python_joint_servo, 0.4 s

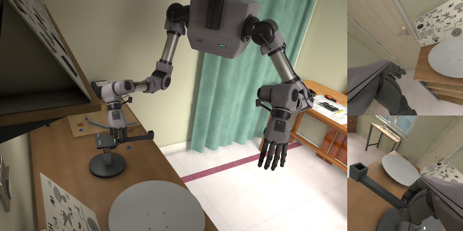R joints 17 0 89 32 -83 -51, 534 -173 147, 0 5 -100, 59 80 4, 10, tips 15 35 124, 22 60 125, 5 59 125, -12 43 56, -28 40 51. L joints -1 43 124 26 -82 33, 460 420 306, 0 0 -100, -98 -20 0, 96, tips 15 12 123, 26 -105 124, 5 -106 125, -16 -106 122, -40 -102 103. Torso joints 630. Base. Camera 1271 486 857, -76 -42 -50, -52 85 9
right.servo_j([0.295, -0.002, 1.559, 0.550, -1.440, -0.883])
right.gripper.move(0.010)
right.move_thumb(0.015, 0.035, 0.124)
right.move_index(0.022, 0.060, 0.125)
right.move_middle(0.005, 0.059, 0.125)
right.move_ring(-0.012, 0.043, 0.056)
right.move_little(-0.028, 0.040, 0.051)
left.servo_j([-0.026, 0.745, 2.164, 0.461, -1.434, 0.571])
left.gripper.move(0.096)
left.move_thumb(0.015, 0.012, 0.123)
left.move_index(0.026, -0.105, 0.124)
left.move_middle(0.005, -0.106, 0.125)
left.move_ring(-0.016, -0.106, 0.122)
left.move_little(-0.040, -0.102, 0.103)
torso.move(0.630)
base.move(0.000, 0.000, 0.000)

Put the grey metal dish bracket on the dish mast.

right.servo_j([0.293, -0.003, 1.538, 0.550, -1.421, -0.893])
right.gripper.move(0.000)
right.move_thumb(0.020, 0.070, 0.106)
right.move_index(0.020, 0.039, 0.116)
right.move_middle(0.005, 0.042, 0.115)
right.move_little(-0.027, 0.039, 0.051)
left.servo_j([-0.025, 0.743, 2.164, 0.460, -1.435, 0.570])
